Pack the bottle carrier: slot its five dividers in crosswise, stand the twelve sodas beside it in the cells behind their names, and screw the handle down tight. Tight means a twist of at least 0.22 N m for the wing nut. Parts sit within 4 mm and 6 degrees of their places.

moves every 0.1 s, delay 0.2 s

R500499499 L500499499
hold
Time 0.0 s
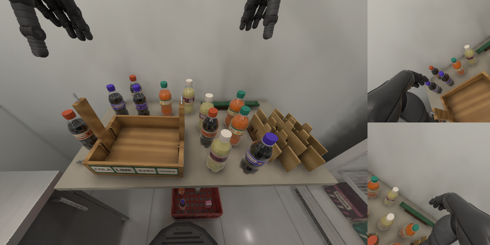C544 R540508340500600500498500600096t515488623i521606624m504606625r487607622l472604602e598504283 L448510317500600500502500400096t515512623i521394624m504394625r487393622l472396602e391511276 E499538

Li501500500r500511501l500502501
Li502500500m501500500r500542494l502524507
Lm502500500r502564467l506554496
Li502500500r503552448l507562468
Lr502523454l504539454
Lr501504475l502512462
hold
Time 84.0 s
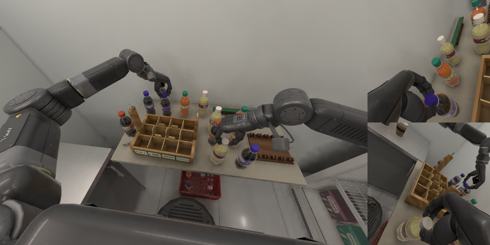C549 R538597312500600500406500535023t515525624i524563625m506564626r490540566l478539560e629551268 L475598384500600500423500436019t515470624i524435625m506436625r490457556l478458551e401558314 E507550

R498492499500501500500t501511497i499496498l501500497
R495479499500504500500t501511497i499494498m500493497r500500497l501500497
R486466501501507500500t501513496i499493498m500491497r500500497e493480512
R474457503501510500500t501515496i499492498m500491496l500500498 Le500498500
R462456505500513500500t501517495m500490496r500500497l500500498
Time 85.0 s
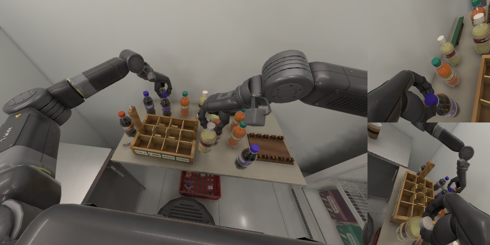C549 R520576315501600500417501556019t515528624i524563625m507563625r490540559l479539553e616536285 L475598384500600500423500436019t515470624i524435625m506436625r490457556l478458551e401558313 E507550

R445489506501515500500
R444493506501515500500e438477525
R444496507501514501500e436479519
R446499507501514501500i498492498r500502499l500501499
R452500506500512500500
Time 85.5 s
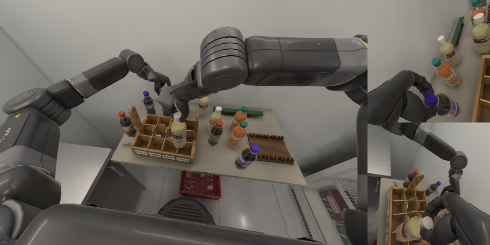C549 R492569319501600500434501575019t515528624i524562625m507563625r490542557l478541552e588524301 L475598383500600500423500436019t515470624i524435625m506436625r490457556l478458551e401558313 E507550

R461501504500510500500
R475501502501507501500
R489500499
hold
hold
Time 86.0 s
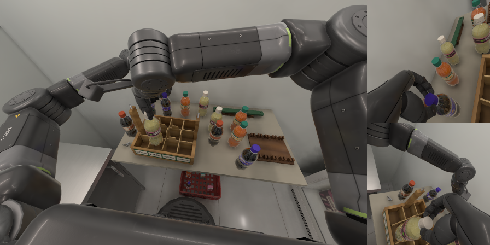C549 R470570323501600500450501587019t515528624i524563625m507563626r490543556l478542551e563519306 L475598383500600500423500436019t515470624i524435625m506436625r490457556l478458551e402558313 E507550

hold
hold
R500498499
hold
hold
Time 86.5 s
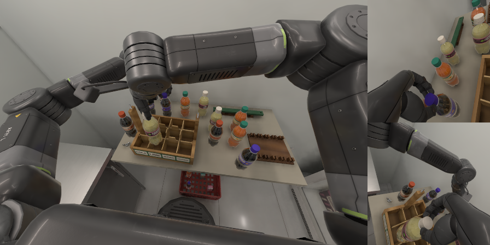C549 R469570323500600500451500587019t515528624i524563625m507563626r490543556l478542551e561519306 L475598383500600500423500436019t515470624i524435625m506436625r490457556l478458551e402558313 E507550

hold
hold
hold
R501504499500500501500
R501510499500500502500
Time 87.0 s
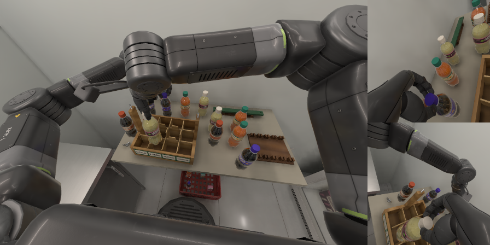C549 R469570323500600500451500587019t515528624i524563625m507563626r490543556l478542551e561519306 L475598383500600500423500436019t515470624i524435625m506436625r490457556l478458551e402558313 E507550

R501517498
R501521498
R500525498
R500526499e497512504
R499527499e496512504
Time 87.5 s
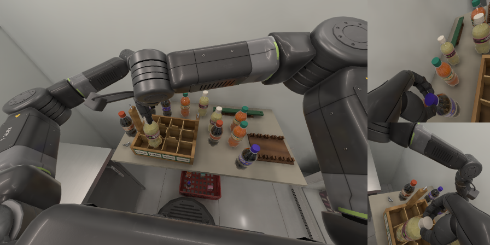C549 R469577323498600500451499587019t515528624i524563625m507563626r490543556l478542551e562523308 L475598383500600500423500436019t515470624i524435625m506436625r490457556l478458551e402558313 E507550

R499527498e495513504
R499523497
R501519497t500513497i499494498m499492497
R502512498t500504499i500498499m500497499
R502505499t500499500i500501500m500501500
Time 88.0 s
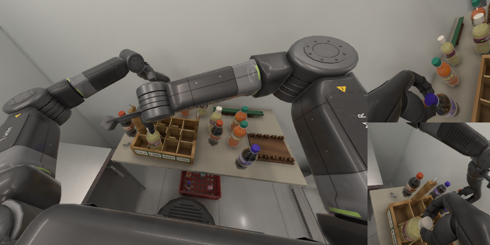C549 R468590323498600500451499587019t515528624i524563625m507563626r490543556l478542551e560529310 L475598383500600500423500436019t515470624i524435625m506436625r490457556l478458551e402558313 E507550

Rt500499500i500502500
R501499499t500499500i500502500m500502500
R501499499t500498500i500502500m500502500
Rt500495500i500507500m500507500r500499501l500499501
Rt500495500r500499502
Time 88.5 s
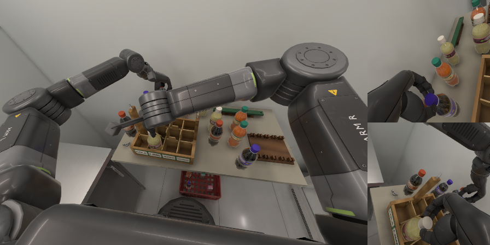C549 R468594322498600500451499587024t515526624i524565625m506565626r490543556l478542551e560532310 L475598383500600500423500436019t515470624i524435625m506436625r490457556l478458551e402558313 E507550

Rt500497500r500498506l501498505
Rt500500501m500501499r500499504l501499504
R502499499t500501500r500498507l501499506
hold
Rr500499504l500499504
